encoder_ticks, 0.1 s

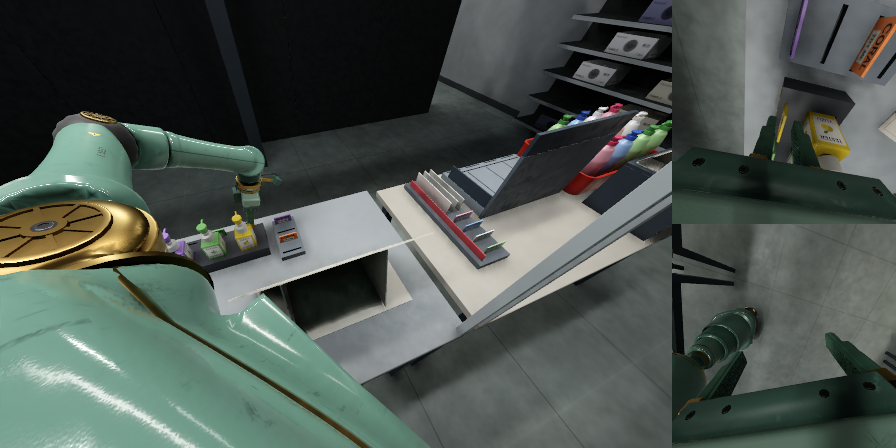R joints 109 13 68 106 23 131 8, 200 -583 439, 0 0 -100, 0 -100 0, 110. L joints 78 80 -108 83 108 -83 0, 316 592 94, -22 13 -97, -50 -87 0, 22. Torso joints 404. Base. Head 39 49. Camera 105 50 638, 51 42 -75, 63 -77 0
3283,2196,2816,3253,2313,3535,2144,110,2938,2963,823,2988,3278,1107,2043,22,404,0,0,2048,2495,2603

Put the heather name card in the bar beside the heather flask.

3282,2196,2817,3253,2313,3535,2145,110,2973,2955,847,2991,3313,1026,2076,22,404,0,0,2048,2494,2602
